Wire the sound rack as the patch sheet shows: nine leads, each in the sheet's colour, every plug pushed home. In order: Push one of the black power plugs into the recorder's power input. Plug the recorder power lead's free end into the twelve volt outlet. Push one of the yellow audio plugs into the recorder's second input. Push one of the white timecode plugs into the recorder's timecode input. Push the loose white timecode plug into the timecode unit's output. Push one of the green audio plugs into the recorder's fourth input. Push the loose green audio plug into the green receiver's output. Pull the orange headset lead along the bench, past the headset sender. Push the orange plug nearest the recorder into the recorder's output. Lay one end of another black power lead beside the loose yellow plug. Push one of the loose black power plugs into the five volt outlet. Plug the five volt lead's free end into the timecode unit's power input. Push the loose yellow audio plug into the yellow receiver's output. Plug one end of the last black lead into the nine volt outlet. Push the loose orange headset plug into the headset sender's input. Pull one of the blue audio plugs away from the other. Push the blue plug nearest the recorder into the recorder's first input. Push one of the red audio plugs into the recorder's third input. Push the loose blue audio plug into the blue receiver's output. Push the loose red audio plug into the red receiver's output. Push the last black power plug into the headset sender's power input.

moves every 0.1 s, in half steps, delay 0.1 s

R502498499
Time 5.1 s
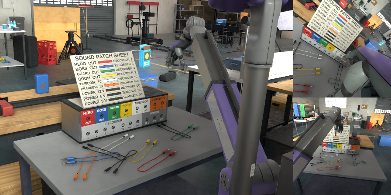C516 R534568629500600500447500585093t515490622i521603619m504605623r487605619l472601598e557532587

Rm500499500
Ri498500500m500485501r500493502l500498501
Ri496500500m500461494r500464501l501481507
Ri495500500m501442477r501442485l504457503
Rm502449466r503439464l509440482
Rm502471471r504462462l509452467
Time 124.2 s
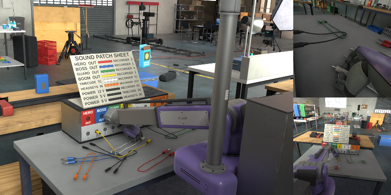C516 R489687680511587549598500478000t518536603i519558604m507533574r492529567l483531560e474639642

R506488498t500508495i502489493m500500498r500500497
R506480498t500505497i501492495m500500497r500500496l501500499
R507474495t500502498i499495497m500500497l501500498
R502472495t500503498
R498470496
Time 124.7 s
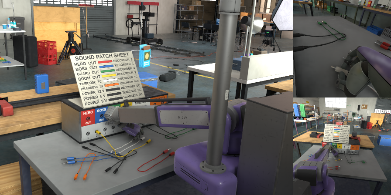C516 R490683680511587548598500478000t518536604i519557604m507533571r493529564l483531557e475635641

R496476500500496500500m500500499
R496484500501492502500
R496492500500484504500
R498492501500480504500
R499492503499476507500
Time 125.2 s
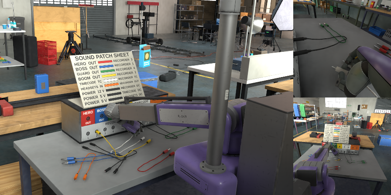C516 R488679679506587549599502486000t518536604i519558604m507533570r493529564l483531557e476631638

R497492503499474507500
R497492503499472507500
R496494502499472507500
R496494502499472507500t500503497i501494497
R495496504499474507500
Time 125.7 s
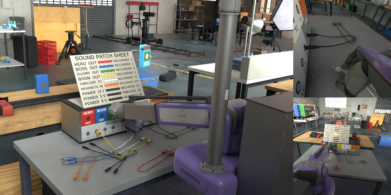C516 R486678680490588547599507508000t518536604i519558604m507533570r493529564l483531557e483628633

R495496504499474507500
R493494505499474509500
R493494505499472509500t500504497i501493496
R493494505499472507500t500505496
R493494505499472507500
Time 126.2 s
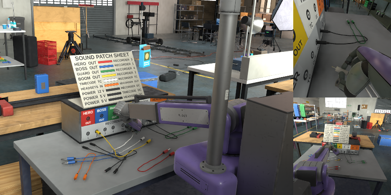C516 R483677681474587542594513531000t518537604i519557604m507533570r493529564l483531557e490626631

R492494506499474507500i502492495
R492496508499474507500t501506496
R494496507499472507500
R494496507499472509500t501506495
R494496507499474509500t501507495i501491495
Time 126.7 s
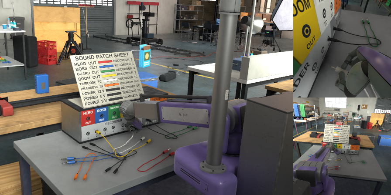C516 R481677683460586532583519552000t518537604i520557603m507533570r493529564l483531557e497625631

R494496507499478507500t501508494
R498496505498482505500
R493496509499488503500t500505496i499494497
R484496513t500503497i499496498
R481496517501498502500
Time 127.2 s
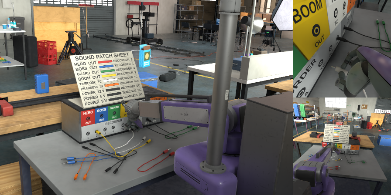C516 R478676685452584525573523564000t518537604i519557604m507533570r493529564l483531557e499624633

R484498518
R490498513
hold
hold
hold
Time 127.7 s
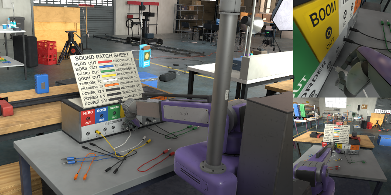C516 R475676688452584525573523564000t518537604i519557604m507533570r493529564l483531557e497624636

hold
hold
hold
hold
R501496502503496501500
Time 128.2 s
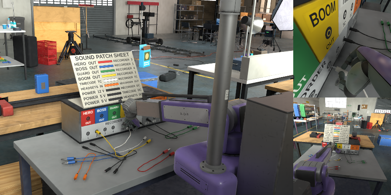C516 R475676688451584525573523564000t518537604i519557604m507533570r493529564l483531557e497624636

R502492504504492505500
R502492504507488506500
R502492504506488504500
R503494503503492503500
hold
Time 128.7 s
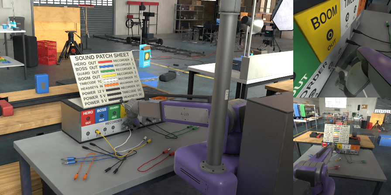C516 R474675689447581524567523571000t518537604i519557604m507533570r493529564l483531557e500624635

hold
R502498499
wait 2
R500498500
hold
R500498500
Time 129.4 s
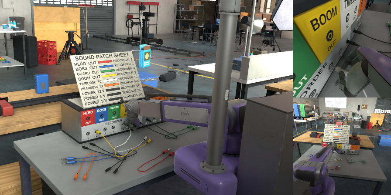C516 R474675689447581524566523571000t518537604i519557604m507533570r493529564l483531557e500624635

R500498500
hold
R499498503
R500496504
R500496504
R497496503
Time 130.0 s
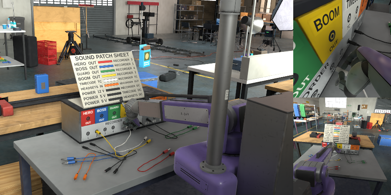C516 R474675689447581524567523571000t518537604i519557604m507533570r493529564l483531557e500624636

R495498504t500504495i501495497
R502498499t500506494i501493496
Rt500506495
hold
hold
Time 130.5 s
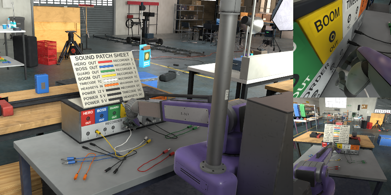C516 R473675689447581524566523571000t518537604i519557604m507533570r493529564l483531557e500624636

hold
hold
R503498497499504498500t500503496i501496498
R503498497497506497500
R503498497497506497500
R502498499497506497500
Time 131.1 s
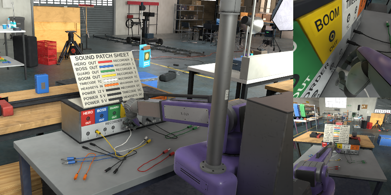C516 R474675689449582524569523569000t518537604i519557604m507533570r493529564l483531557e498624636

R502498499
R502498499497502499500
hold
hold
hold
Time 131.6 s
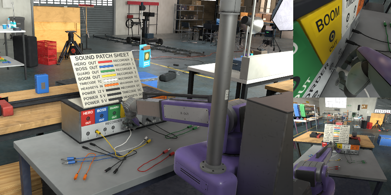C516 R474675689450583524571523567000t518537604i519557604m507533570r493529564l483531557e497623637

hold
R501498502
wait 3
R503498501
R499498503
R497498503
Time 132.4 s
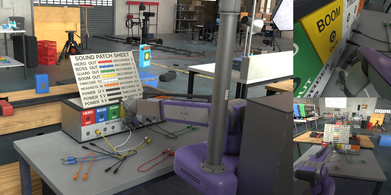C516 R473675690450583524571523567000t518537604i519557604m507533570r493529564l483531557e497623637

R498496505
R500496504
R500498504
R497498503
R502498499t500505495i501494497
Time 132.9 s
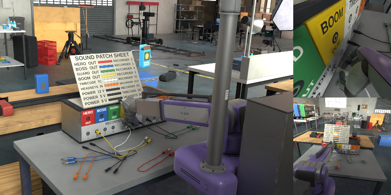C516 R473675690450583524571523567000t517537603i519558604m507533570r493529564l483531557e496623638

Rt500506495i501493497
hold
hold
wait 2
Rt500505495i501494497
R501498502t500507494i501493496
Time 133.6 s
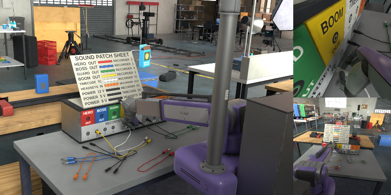C516 R473675690450583524571523567000t518537604i519557604m507533570r493529564l483531557e496623638

R497498503i501492496
R496498506t501508493i502491495
R492498508t501510492i502489494
R492498508t502512490i503487492
R492498508t502513489i502486491
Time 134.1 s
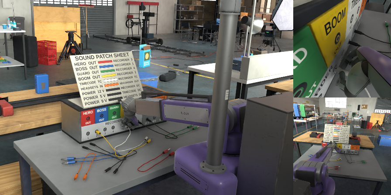C516 R472675691450583524571523567000t516538603i521557604m507533570r493529564l483531557e495623639

R492498508t503515488i501484489
R493500509t504517487i504483488
R493500509t503517486
hold
hold
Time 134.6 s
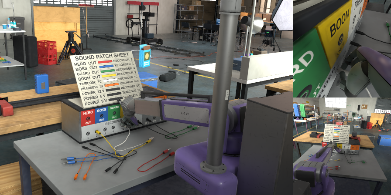C516 R471675693450583524571523567000t516538604i519557604m507533570r493529564l483531557e494624641

hold
hold
hold
R496500506
R494500507
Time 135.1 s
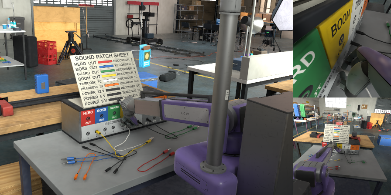C516 R471675693450583524571523567000t516538604i519557604m507533570r493529564l483531557e494624641

R493500509
R491500510
hold
Rt504516488i504482486
hold
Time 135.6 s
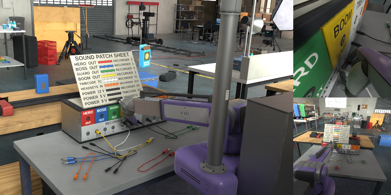C516 R470675693450583524571523567000t516538604i519558604m507533570r493529564l483531557e494624641

hold
R497500503
R501500502t504514492i503486490
Rt501505497i501495497r500500499
Rt499500500i500501500r500500499l500500499
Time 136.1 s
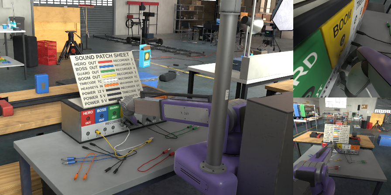C516 R471675693450583524571523567000t516538604i519557604m507533570r493529564l483531557e494623641

Rt500499500r499500500l499500500
Rt500499500i500502501r499500500l500500501
R500500500t500498500r500500501l501500501
Rt500496500i499504501r501500500l501500500
Rt500492501i498507501m500500505r500500503l500500502
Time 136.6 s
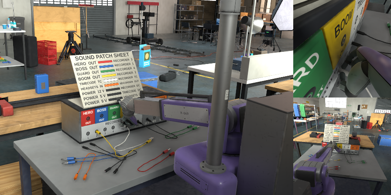C516 R470675693450583524571523567000t516535604i519560604m507533570r493529565l483531557e494623641

Rt501494501i498508501m500501510r499501507l500500508
Rt501498500i499503500m500502511r499501505l500500506
R504496498t502501499m500502506r499500503l500501509
R508492492m500501503r500501503
R513488486i500499500m499501503r500501503l500501506
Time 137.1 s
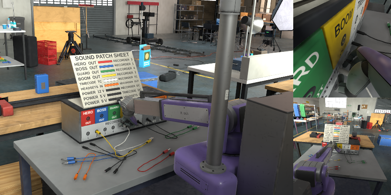C516 R471674693450583524571523567005t517530604i518566605m507534581r492530573l482531566e494623641

R522480475r500501503l500501505
R530474468m500501503r499501503l500501502
R535474459m500501503r499501503l500501502
R534478453499500498500m500501503
R532486452497498493500r500500501
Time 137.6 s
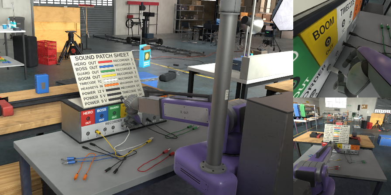C516 R477669684450584524571523567004t518531604i518565605m506535585r491532578l481532570e501619632

R530494453496496484500
R529504446492492477500
R531510435492490471500
R537514428490490467500
R540514424490490467500
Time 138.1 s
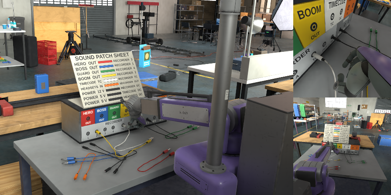C516 R486671669467593516570513570005t518531604i518565605m506536586r491532578l481532570e503618621

R539514427490490467500
R536516430490492467500
R530516442492492471500
R522520454492494477500
R515528470
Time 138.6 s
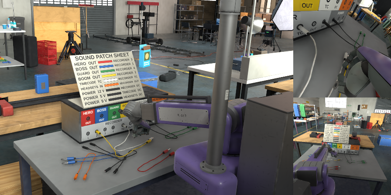C516 R494676653490599508566500575005t518531604i518565605m506536586r491532578l481532570e502621609

R510538478
R508536488
R505528496
hold
R503504501
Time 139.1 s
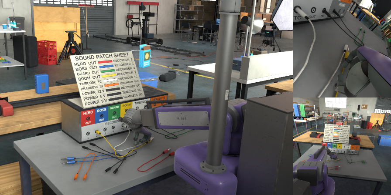C516 R496683650492599507566500575005t518531604i518565605m506536586r491532578l481532570e503627607

hold
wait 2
R500500500
R497506499
R497510497
R497510497
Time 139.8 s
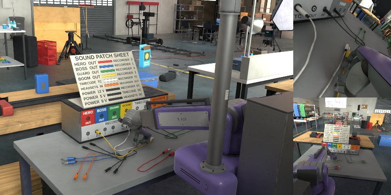C516 R495685650492599507566500575005t518531604i518565605m506536586r491532578l481532570e502628607

R498510496
R499512498
R499512498
R502510499
R502498499
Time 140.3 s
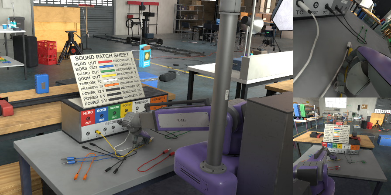C516 R494687650492599508566500575004t518531604i518565604m506536586r491532578l481532570e501630607

hold
hold
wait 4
R505500496499502498500
R511500491497504499500i500499500
R517500484497508497500
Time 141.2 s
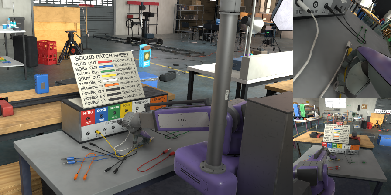C516 R495687649493600507567500574004t518531604i518565605m506536586r491532578l481532570e501630606

R522498480497510497500
R523498477496512495500
R525498476494512496500
R524498475494512496500i500501500
R524500475494512496500
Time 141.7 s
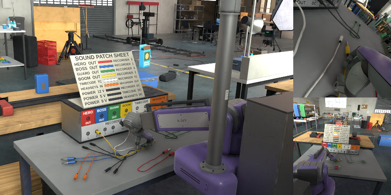C516 R501687643496600503574500567004t518531604i518564605m506536586r491532578l481532570e503629604

R522500475494512496500
R523500477494512496500
R523498477494512496500
R525498476494512496500
R525498476496512495500
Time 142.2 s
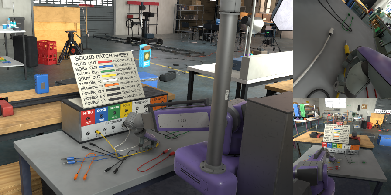C516 R506687637500600499581501559004t518531604i518565605m506536586r491532578l481532570e505629602

R525496476496512495500
R523498477494512496500
R523498477494512496500
R522500480494512496500
R519500483497510497500
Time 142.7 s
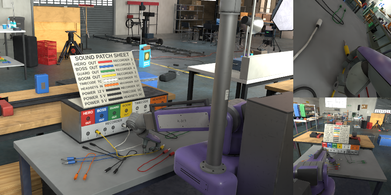C516 R512687631503600495586500550005t518531604i518565605m506536586r491532578l481532570e507629600

R513500490
hold
hold
hold
R501490502t499497501i499502501
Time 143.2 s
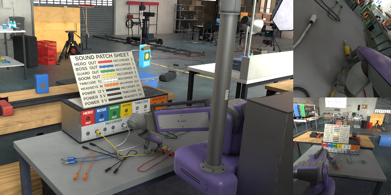C516 R513687629504600494588500548004t518531604i518565605m506536586r491532578l481532570e508629600

R499480507i499502500
R497468512i500501500
R494462518500502500500
R497466523502508499500
R498476527506514499500t501500499
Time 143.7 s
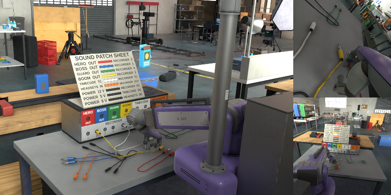C516 R512680633504600494589499547008t517528605i518567605m506536586r491532578l481532570e506623603

R499486529511522500500
R499490529513528499500
R499494533514532498500
R500496537515532500500
R501496539515532500500
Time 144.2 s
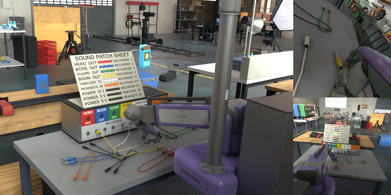C516 R512677641504600504597495524008t518528604i518567605m506536586r491532578l481532570e502623612

R502496540515534500500
R500496541514532498500
R500496541514532498500
R500496541515532500500
R501496543515532500500
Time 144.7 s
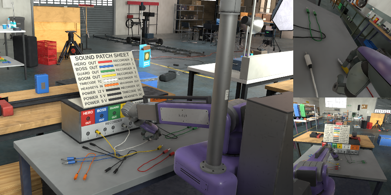C516 R512677652508598516600493494008t518528604i518567605m506536586r491532578l481532570e497624624

R501496543515532500500
R501496543515532500500
R500496541515532500500
R498496540514532498500
R497496538514534498500
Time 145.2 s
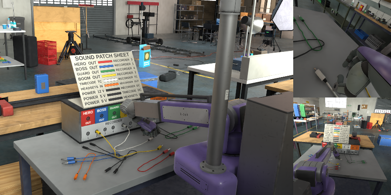C516 R511676663514596525594495466008t518528604i518567605m506536586r491532578l481532570e493625638

R498500536515532500500
R498502527513528501500
R498506520511522500500
R499520518506514499500
R500536520
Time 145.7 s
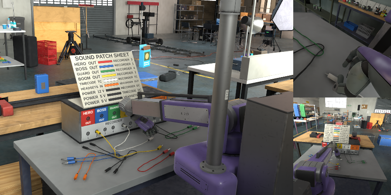C516 R511678670521593531584499446008t518528604i518567605m506536586r491532578l481532570e491628648

R502536514
R501526508
hold
R502502499
hold
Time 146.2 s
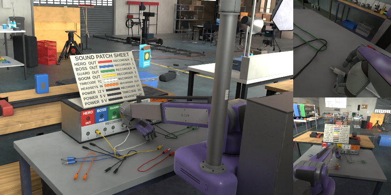C516 R510684672521593531584499445008t518528604i518567605m506536586r491532578l481532570e490633650

hold
R502500499
R504504498501500502500
R506506498
R506506498501502502500
R504506498
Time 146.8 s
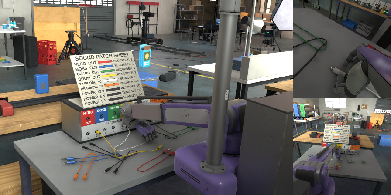C516 R511685672520593531584500445008t518528604i518567605m506536586r491532578l481532570e491634649

R502508499
R500508500
R501508502
R503506501
R504508498
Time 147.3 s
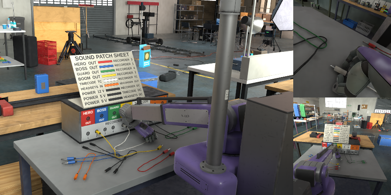C516 R511687672521593531583500445008t518528604i518566605m506536586r491532578l481532570e491635650

R502508499
R500498500i499502501
Rt499501501i499502502
R502498499
hold
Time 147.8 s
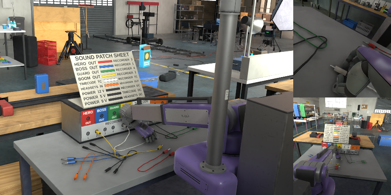C516 R511687672520593531583500445007t517529604i518566605m506536586r491532578l481532570e491635650

Ri499502501
hold
Rt500503500i500498501
Rt500505500i500496500
Ri500495500
Ri501495499
Rt500502500i501495499
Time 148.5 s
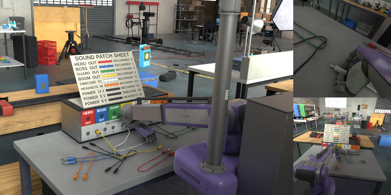C516 R511687672520593531583500445000t517533604i518561605m506536586r491532578l481532570e491635650

Ri501495499
Rt500502500i501495499
Rt500500499i500499499
Rt500502498i500497498m500499497r500499496l501500498
R502498499m500498496l502499496
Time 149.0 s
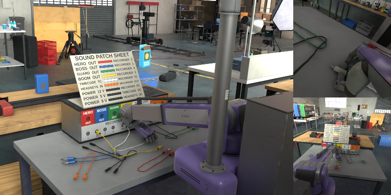C516 R511687672520593531583500445000t518534604i519558604m506536586r491531578l482532570e491635650

R502492499t501503498i501497498m500498496r500499496
R504482498m500498496r500499496l502500496
R504474498t500505498i501494497m500498496r500499496l502500496
R503470497m500499496r500499496l501499496
R505468496m500499496r500499496l501499496
